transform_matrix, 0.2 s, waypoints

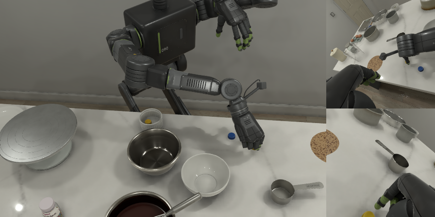R 693 -83 29, 7 15 -99, 97 -26 3, 27, tips 18 5 125, 17 54 126, 5 40 64, -10 38 59, -22 38 54. L 436 22 282, 0 0 -100, -100 0 0, 96, tips 15 12 123, 21 -106 124, 4 -106 125, -13 -107 122, -28 -104 102. Camera 1150 -657 884, -65 35 -68, 55 83 -11
right matrix: 0.250 0.966 0.069 0.693 0.955 -0.258 0.146 -0.083 0.159 0.030 -0.987 0.029; gripper: 0.027; thumb: 0.018 0.005 0.125; index: 0.017 0.054 0.126; middle: 0.005 0.040 0.064; ring: -0.010 0.038 0.059; little: -0.022 0.038 0.054
left matrix: 0.000 -1.000 -0.002 0.436 -1.000 0.000 0.001 0.022 -0.001 0.002 -1.000 0.282; gripper: 0.096; thumb: 0.015 0.012 0.123; index: 0.021 -0.106 0.124; middle: 0.004 -0.106 0.125; ring: -0.013 -0.107 0.122; little: -0.028 -0.104 0.102

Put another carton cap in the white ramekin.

right matrix: 0.249 0.966 0.075 0.693 0.956 -0.258 0.141 -0.083 0.155 0.036 -0.987 0.024; index: 0.016 0.056 0.127; middle: 0.005 0.040 0.065; little: -0.021 0.038 0.054
